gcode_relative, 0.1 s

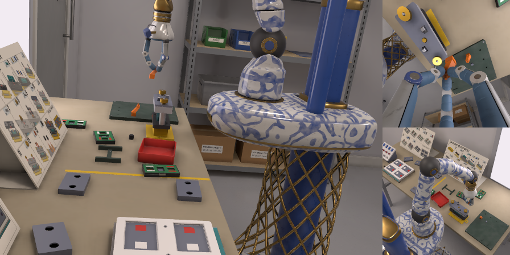R 379 -145 202, 0 -2 -100, 43 -90 2, 9, tips 0 -11 147, 9 6 146, -12 8 147. Base. Camera 570 1261 426, -22 -93 -29, -97 20 12

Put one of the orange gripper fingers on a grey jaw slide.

G91 G1 X-5.5 Y21.2 Z-2.3 A0.0 B0.0 C-0.3 S0.0
M100 (middle) 0.0 -1.2 -0.4
